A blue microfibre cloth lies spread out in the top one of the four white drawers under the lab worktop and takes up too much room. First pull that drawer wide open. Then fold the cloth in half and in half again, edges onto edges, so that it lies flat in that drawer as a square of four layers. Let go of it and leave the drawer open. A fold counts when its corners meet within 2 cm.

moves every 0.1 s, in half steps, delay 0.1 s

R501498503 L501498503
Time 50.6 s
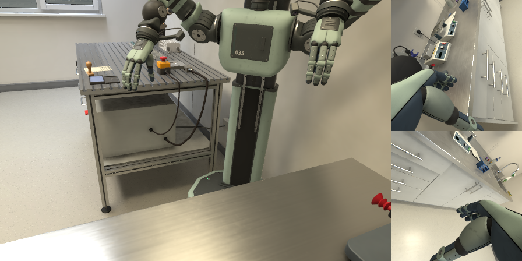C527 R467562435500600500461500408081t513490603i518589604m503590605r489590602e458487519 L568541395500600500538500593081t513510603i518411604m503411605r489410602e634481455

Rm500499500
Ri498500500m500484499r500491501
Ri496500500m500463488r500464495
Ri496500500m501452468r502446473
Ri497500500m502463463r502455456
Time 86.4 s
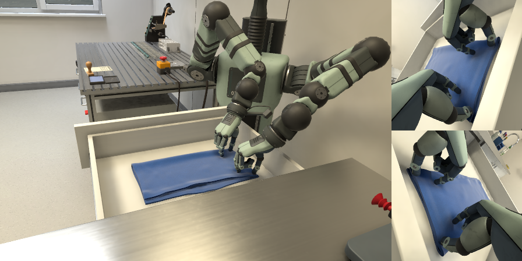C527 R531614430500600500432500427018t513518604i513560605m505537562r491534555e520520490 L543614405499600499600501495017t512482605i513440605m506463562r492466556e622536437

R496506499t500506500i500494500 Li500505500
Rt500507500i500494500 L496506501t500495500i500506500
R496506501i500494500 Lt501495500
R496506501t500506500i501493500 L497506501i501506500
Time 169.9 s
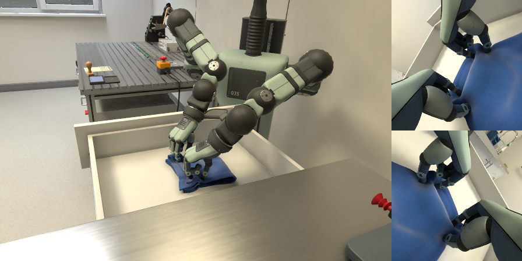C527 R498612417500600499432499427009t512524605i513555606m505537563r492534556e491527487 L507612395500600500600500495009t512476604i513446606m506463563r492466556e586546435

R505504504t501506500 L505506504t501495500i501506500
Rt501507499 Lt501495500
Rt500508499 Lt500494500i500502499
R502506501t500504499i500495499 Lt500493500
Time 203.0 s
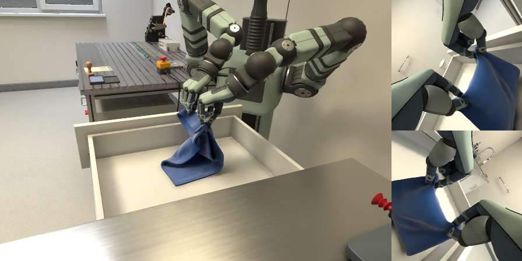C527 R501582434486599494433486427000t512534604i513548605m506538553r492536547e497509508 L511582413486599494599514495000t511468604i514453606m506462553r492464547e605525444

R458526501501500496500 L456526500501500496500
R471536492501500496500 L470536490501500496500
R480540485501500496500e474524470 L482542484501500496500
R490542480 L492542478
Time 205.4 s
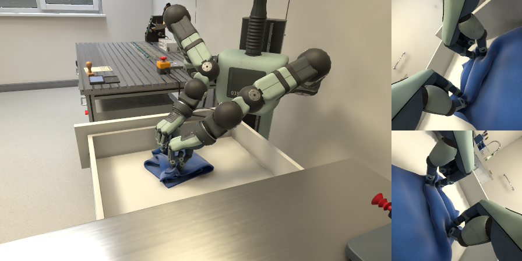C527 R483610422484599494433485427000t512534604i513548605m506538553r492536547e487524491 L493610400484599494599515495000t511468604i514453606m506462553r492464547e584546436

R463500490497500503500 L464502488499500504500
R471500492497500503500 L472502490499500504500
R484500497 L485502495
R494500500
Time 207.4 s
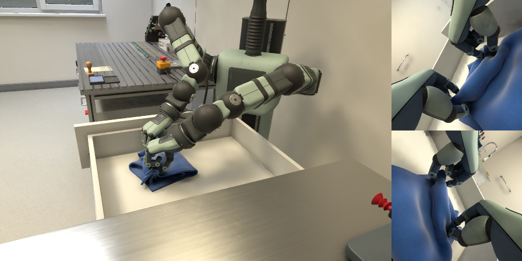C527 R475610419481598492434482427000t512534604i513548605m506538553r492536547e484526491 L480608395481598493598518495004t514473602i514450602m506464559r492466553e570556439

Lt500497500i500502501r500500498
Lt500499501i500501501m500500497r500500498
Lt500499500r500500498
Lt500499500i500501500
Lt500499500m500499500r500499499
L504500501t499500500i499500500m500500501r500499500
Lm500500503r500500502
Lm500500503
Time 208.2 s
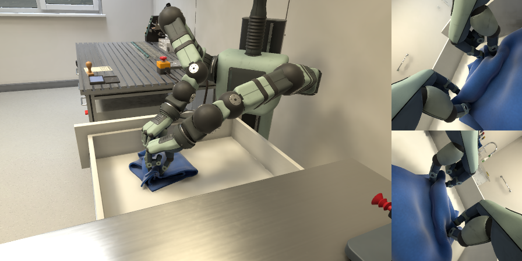C527 R475610419481598492434482427000t512534604i513548605m506538553r492536547e484526491 L480609395481598492598518495009t513476604i513447604m505463556r492465549e570556439

Lt500501500i500500501m500500503r500501503
hold
Lm500500502r500500502
Lt500499500m500500502
Lr500500501
Lr500500501
hold
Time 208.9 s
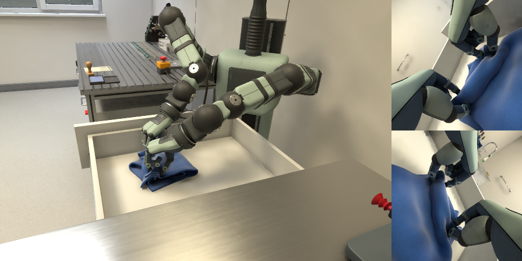C527 R475610419481598492434482427000t512534604i513548605m506538553r492536547e484526491 L480609395481598493598518495010t512477604i513446606m506464561r492466554e570556439

Lm500500501
hold
Lt500501501i500499500
Lt500509501i499491501r500500501
Lt500517500i499481500m500500501
Lt500519499i500480499r500500501
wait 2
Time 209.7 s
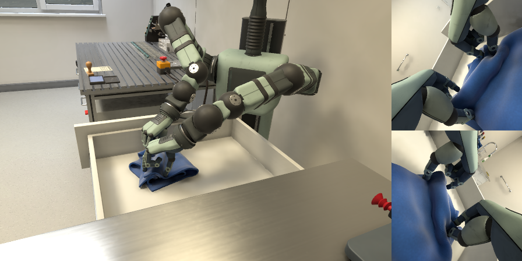C527 R475610419481598492434482427000t512534604i513548605m506538553r492536547e484526491 L480609395481598492598518495032t512491605i512430606m506464562r492466555e570556439

Li500498500
Lt500501500
hold
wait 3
L504480501
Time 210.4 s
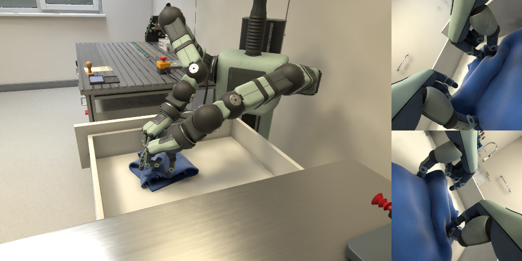C527 R475610419481598492434482427000t512534604i513548605m506538553r492536547e484526491 L480609395481598493598518495042t512498604i513423605m506464562r492466555e570556439

L504460499
L513442492
L524438485
L538448475
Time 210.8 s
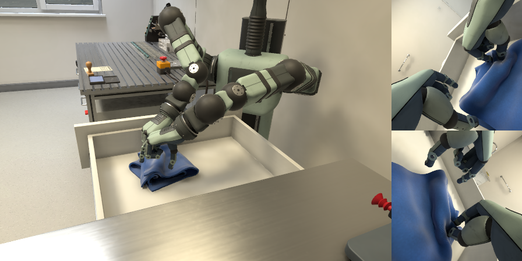C527 R475610419481598492434482427000t512534604i513548605m506538553r492536547e484526491 L482600394481598492598518495042t512498604i513424605m506464562r492466555e571553439

L544462470
L541474474
L529482482
L515490492
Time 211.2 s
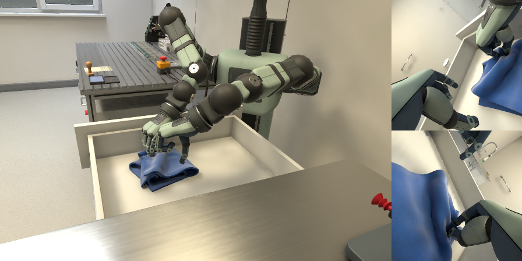C527 R475610419481598492434482427000t512534604i513548605m506538553r492536547e484526491 L489593388481598493598519495042t512498604i513424605m506464562r492466555e575550438

hold
hold
hold
R504484501
R508466503503500499500
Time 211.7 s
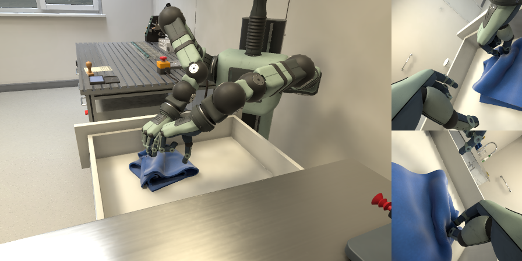C527 R475610419481598492434482427000t512534604i513548605m506538553r492536547e484526491 L490592387481598493598518495042t512498604i513424605m506464562r492466555e576550438

R513448504
R518438508501498498500e502478524
R529430514501498498500
R542428520501500498500
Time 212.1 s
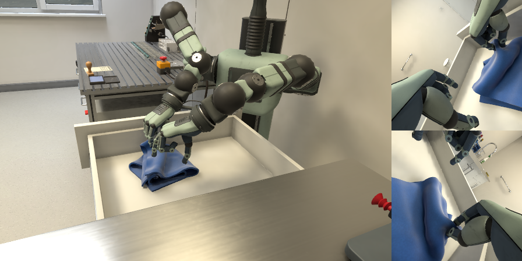C527 R477601420482598493434483427000t512534604i513548605m506538553r492536547e485521496 L490592387481598493598518495042t512498604i513424605m506464562r492466555e576550438

R553434524
R559446526
R557464525
R549478523
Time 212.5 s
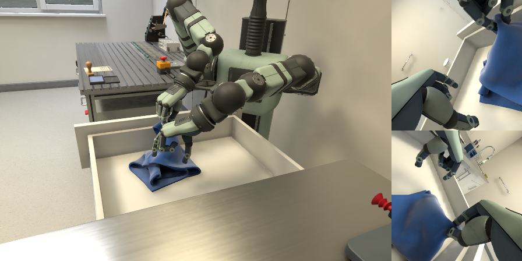C527 R487588424483598493434484427000t512534604i513548605m506538553r492536547e490515502 L490592387481598493598518495042t512498604i513424605m506464562r492466555e576550438

R539486517
R528490511
R515494507
hold
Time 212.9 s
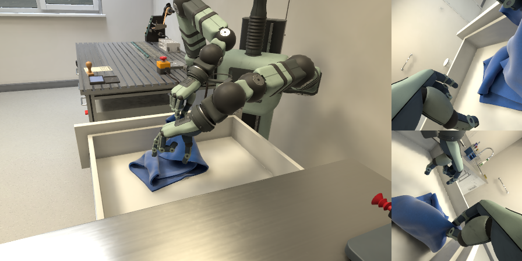C527 R495584428483598493434484427000t512534604i513548605m506538553r492536547e495512504 L490592387481598493598518495042t512498604i513424605m506464562r492466555e576550438

R501498503
hold
hold
hold
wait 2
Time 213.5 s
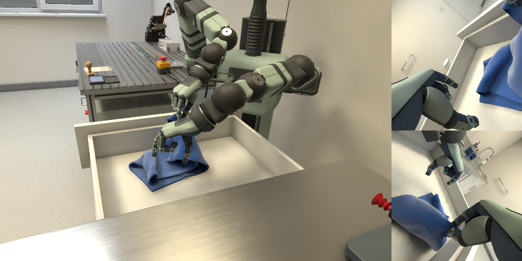C527 R496584428483598494434484427000t512534604i513548605m506538553r492536547e496512504 L490592387481598493598518495042t512498604i513424605m506464562r492466555e576550438

R518502504
R538506506
R558512509
R570518511
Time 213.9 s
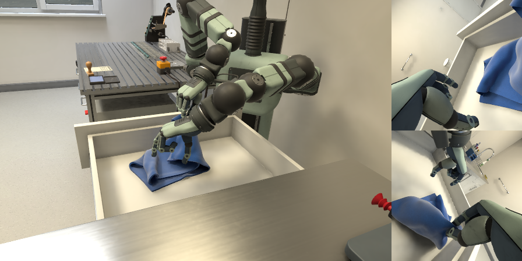C527 R501585429484598493434484427000t512534604i513548605m506538553r492536547e498512503 L490592387481598493598518495042t512498604i513424605m506464562r492466555e576550438

R577534509
R578546507
R566552503
R552550503e534530463
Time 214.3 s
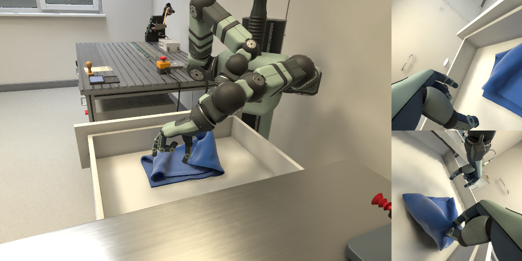C527 R516593430483598494434484427000t512534604i513548605m506538553r492536547e509514498 L490592387481598493598518495042t512498604i513424605m506464562r492466555e576550438

R535550501e522530465
R525548502
R516540501
R512530502e504522476
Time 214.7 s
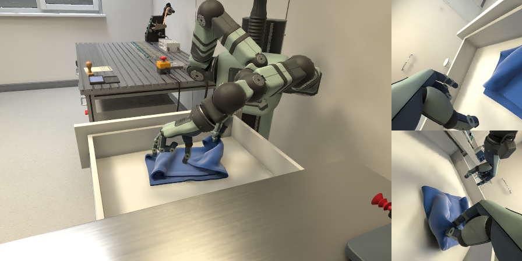C527 R524604430484598494434484427000t512534604i513548605m506538553r492536547e516519491 L490592387481598493598518495042t512498604i513424605m506464562r492466555e576550438

R506516500
hold
hold
hold
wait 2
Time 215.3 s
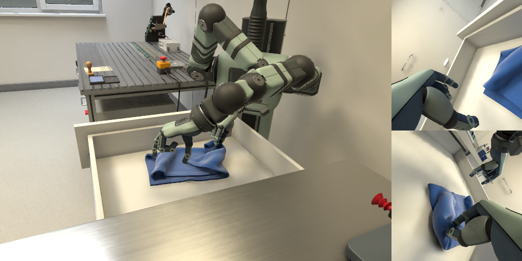C527 R525607430484598494434484427000t512534604i513548605m506538553r492536547e517522488 L490592387481598493598519495042t512498604i513424605m506464562r492466555e576550438

R499498502
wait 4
L508506515499506496500t500495500i500503500
L513514530501516492500t500492500i500507500
R499498502 L519524542502524488500t500489500i500510500
L523530550503530484500t500488500i500511500
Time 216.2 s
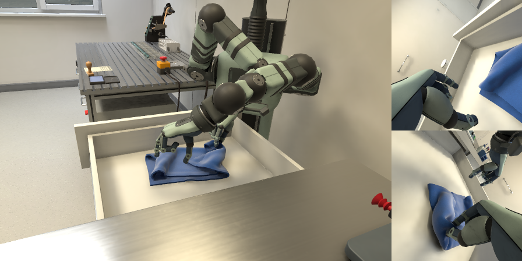C527 R525607430484598494434484427000t512534604i513548605m506538553r492536547e517522488 L492594390484598493598516490037t512495604i513426605m506464562r492466555e577549438

L525532553504532482500t500490500i500511500
L523532552503530484500t500498500i500504500
L518538542504522489500t502486498i502516497m500500498r500500499
L513542530503514491500t500501500i500502500m500500501r500500501
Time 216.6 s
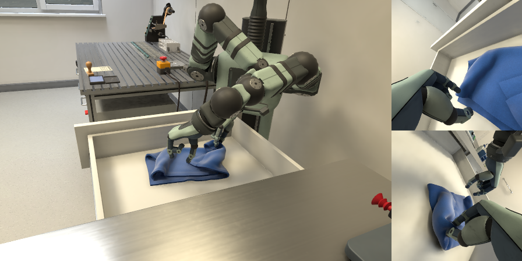C527 R525607430484598494434484427000t512534604i513548605m506538553r492536547e517522488 L497601400494600498595505470020t512484604i513438605m506464562r492466555e578548438

R499500502 L508544522501508492500t500499500m500500501
L503536516500506494500t500495499i500504499m500500501r500501500
L503522509t500500501i500498500
hold
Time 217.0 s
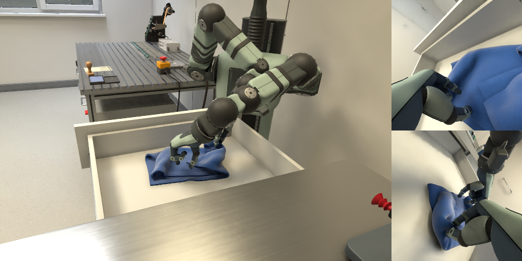C527 R524607430484598494434484427000t512534604i513548605m506538553r492536547e516522488 L499609404500600500593500462014t513480604i513443605m506464562r492466556e577549438

hold
Lr500499501
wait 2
L499498504
hold
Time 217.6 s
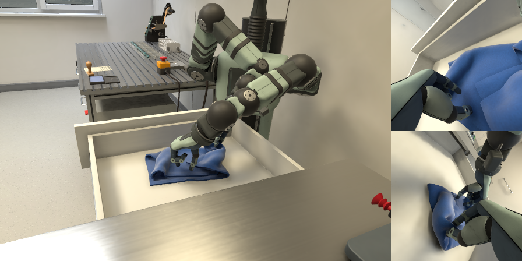C527 R524607430484598494434484427000t512534604i513548605m506538553r492536547e516522488 L499610404500600500593500462016t513481605i513441605m506464562r492466556e577549438

hold
L499498502
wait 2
L501500503
L501502503
L501502503
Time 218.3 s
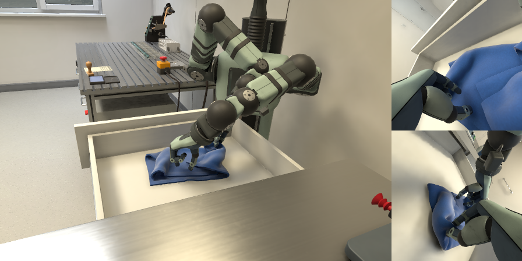C527 R524607430484598494434484427000t512534604i513548605m506538553r492536547e516522488 L498610405500600500593500462016t513481605i513441605m506464562r492466556e576549438

L499502502
L499502502
L501504503
L501504503
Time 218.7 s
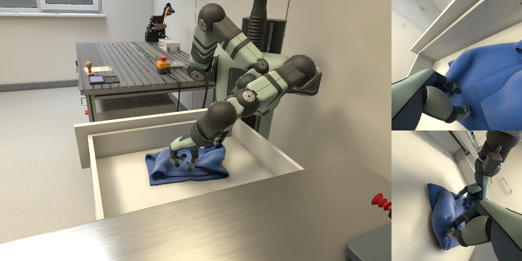C527 R524607430484598494434484427000t512534604i513548605m506538553r492536547e516522488 L498611405500600500593500462016t513481605i513441605m506464562r492466556e576550438

L501502503
hold
L501500504
hold
hold
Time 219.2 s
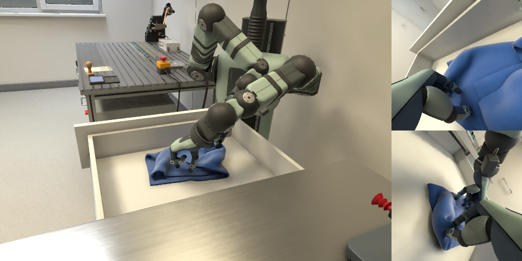C527 R524607430484598494434484427000t512534604i513548605m506538553r492536547e516522488 L498612405500600500593500462016t513481605i513441605m506464562r492466556e576550438

hold
L499500502
hold
L501502503
L501502503
L501504503
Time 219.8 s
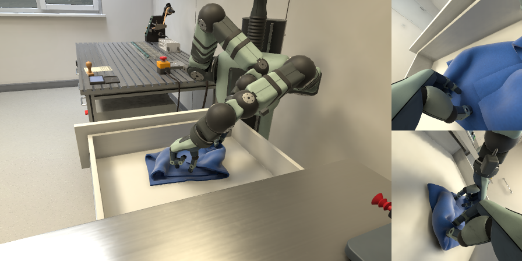C527 R524607430484598494434484427000t512534604i513548605m506538553r492536547e516522488 L498612405500600500593500462016t513481605i513441605m506464562r492466556e576550438

hold
L501504503
hold
Li499500500
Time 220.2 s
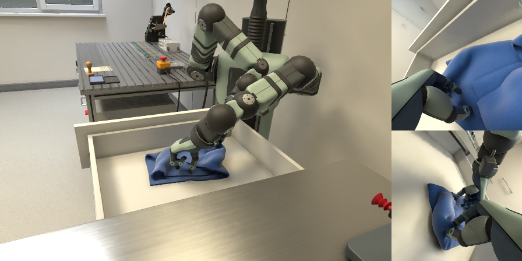C527 R524607430484598494434484427000t512534604i513548605m506538553r492536547e516522488 L498613405500600500593500462016t513481605i513441605m506464562r492466556e576551437

Lt500500499
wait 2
Li500500501
L499500502i500501500
Lt501494499i501507499m500500499r500500499
Lt501488498i502512497m500500497r500500497
R501500504501498498500 L500500500t501490499i502509498
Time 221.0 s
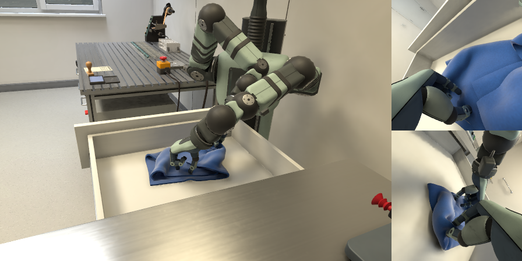C527 R524607430484598494434484427000t512534604i513548605m506538553r492536547e516522488 L498613405500600500592500462012t513479604i513444605m506464562r492466555e576551437

R499500508501496496500 L497500497500496500500t500495499i500504499m500500497
R500502513502494494500 L494500494500494500500t499500501i499499501m500500497r500500498
R500502513502492494500 L494500494500492500500t499502501i499498501r500500498
R500502513502492494500 L493500496500492500500m500499498r500500498
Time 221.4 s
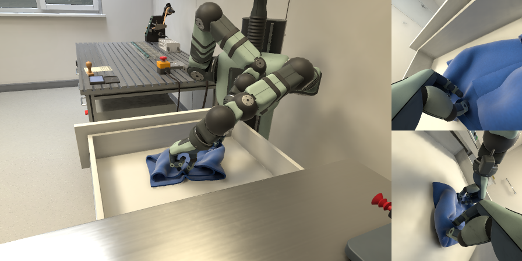C527 R525607431487599494436487425000t512534604i513548605m506538553r492536547e514521489 L498613404500600500594500465003t513472603i513449604m506464558r492466552e576552437

R500502513504494495500 L494500494500492500500m500499500
R500504513504494495500 L494500494500494500500m500500501r500500501
R498504512502492494500 L496500494500494500500i500499501m500500502
R498502512502492494500 L496500494500494500500t500501501i500498501m500500502r500500502
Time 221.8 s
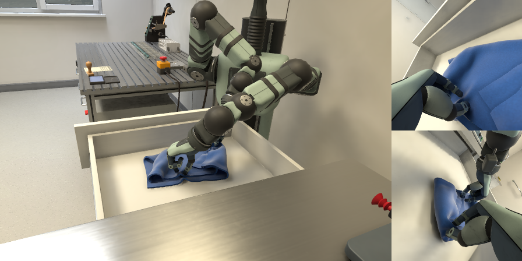C527 R525608433490599496439491421000t512533604i513548605m506538553r492536547e510520490 L496613402500600500595500469005t513474604i513449604m506463557r492466552e574553438

R500502513502494494500 L494500494500494500500m499500502
R500502513504494495500 L494500494500492500500i499500500m499500502r500500501
R500504513504492495500 L494502494497492501500t499499500r500500501
R500504513502492494500 L494502494497494501500
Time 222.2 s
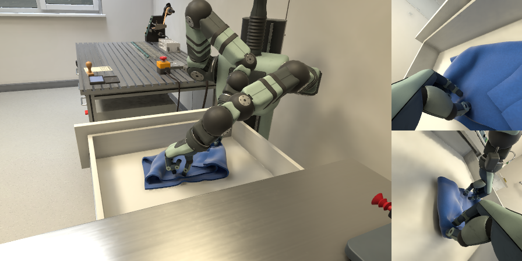C527 R524608436494600497443494418000t513533604i513548605m506538553r492536547e506519491 L495613400500600500597500475007t514475605i513448605m505463560r492466553e573554438

R501502511502494494500 L494500494500494500500m500500501
R501500509501496496500 L497502495r500500501
L499502497500496500500
hold
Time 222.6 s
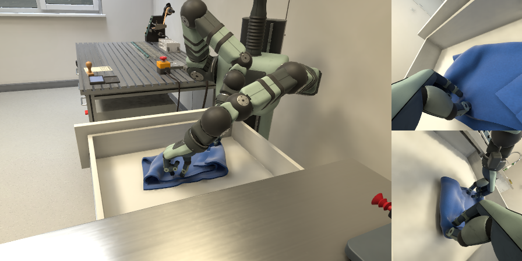C527 R524609437497600498446497416000t513533604i513548605m506538553r492536547e502519492 L494613399500600500597500478006t515475605i513448605m505463561r492466554e572555438

hold
hold
L502480501
L503458503498502499500m500500501
L512450515494510492500t498505500i499494501
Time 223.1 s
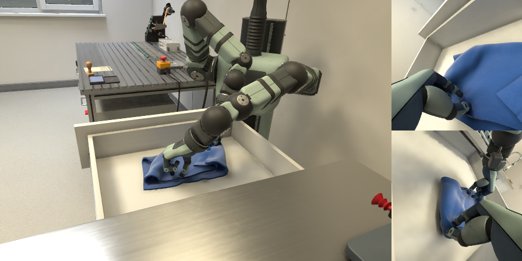C527 R525609437497600498446497416000t513533604i513548605m506538553r492536547e502519492 L494612399500600500598500479006t514475605i513448605m505463561r492466554e572554438

R499498502 L524458529493516483500t499515500i499484501m500500501r500500501
L534474537491522478500t500521500i500478500m500500501
L538488538489524475500t500518500
L540496539490524473500
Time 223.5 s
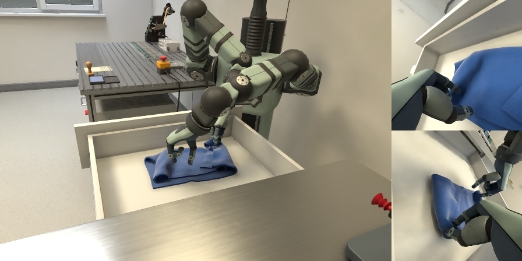C527 R525609437498600498446497416000t513533604i513548605m506538553r492536547e502519492 L498604403510599495595489469024t512486605i512435606m505463562r492466555e572546442

L538496538490522473500i500496500
L536496537489522475500
L535496535491520478500
L528496529494516481500
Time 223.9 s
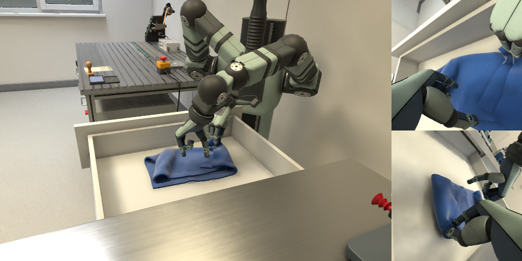C527 R524609437498600498446497416000t513533604i513548605m506538553r492536547e502519492 L507603410526595484585470456040t512497605i513424606m505463562r492466555e571537448

L521496520496512486500
L511498510496506492500
hold
hold
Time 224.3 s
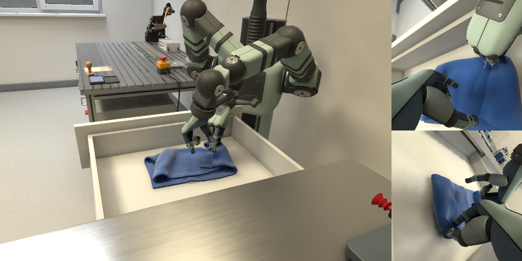C527 R524609437498600498446497416000t513533604i513548605m506538553r492536547e502519492 L511603414534591478577459450041t513497605i513424606m505463562r492466555e570533453

hold
L508512496
L516526491
L526528486502500501500
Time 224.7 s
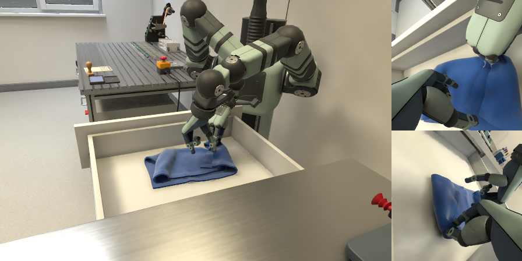C527 R524609437498600498446497416000t513533604i513548605m506538553r492536547e502519492 L512604413534591478577459451041t513497605i513424606m505463562r492466555e570533452

L533520484
L542510482
L550502483500502500500
L553498486500506500500
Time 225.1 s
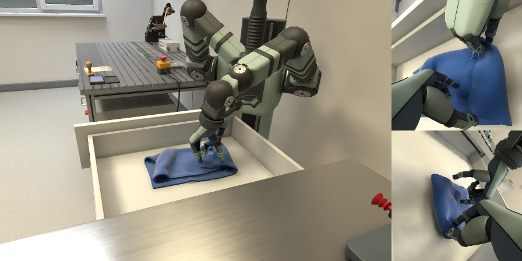C527 R524609437498600498446497416000t513533604i513548605m506538553r492536547e502519492 L518608409534592479577460450041t513497605i513424606m505463562r492466555e573533450

L554498489500508500500
L554500495500510500500
L555498500500512500500
L555498506500516500500
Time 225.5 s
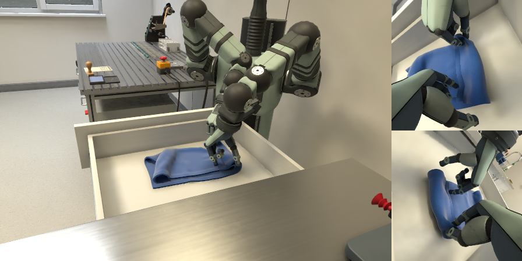C527 R524609437498600498446497416000t513533604i513548605m506538553r492536547e502519492 L529608407533592477574460446041t513497605i512424606m505463562r492466555e580529449

L556498510500516500500
L554498516500516500500
L550498521500516500500e530476510
L545498522498514499500
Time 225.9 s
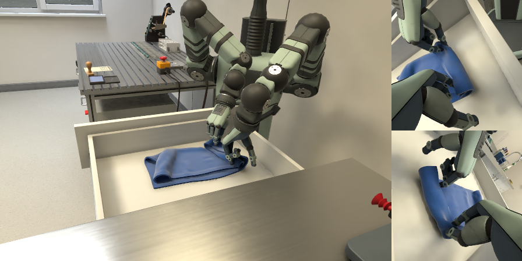C527 R525609437498600498446497416000t513533604i513548605m506538553r492536547e502519492 L541608408530592473568460438041t513497605i512424606m505463562r492466555e586523451

L536498518500510500500
L521498511500506500500
hold
hold
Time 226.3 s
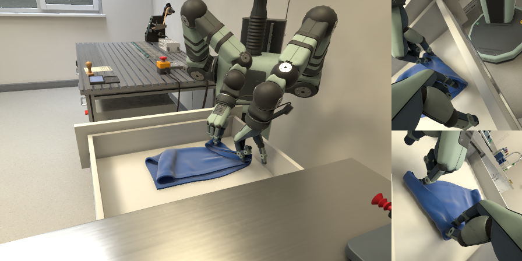C527 R525609437497600498446497416000t513533604i513548605m506538553r492536547e502519492 L548608411527592471563460433041t513497605i512424606m505463562r492466555e590519454

hold
Rt505531482i507469481m500500501
Rt502511494i503487493m500498503r500499503
Rt500486501i500511500m500499505r500498506
Rt500477501i499520500m500499505r500499505
